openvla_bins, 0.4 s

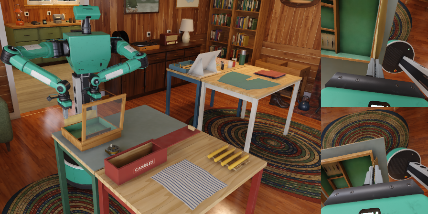R -621 62 1814, -7 90 42, -67 -36 65, 5. L -468 8 1950, -11 92 38, -68 -35 65, 2. Base. Camera 1696, 4 -92 -39

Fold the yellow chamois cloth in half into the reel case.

162 163 103 146 123 143 10 162 163 102 146 122 144 7 128 128 128
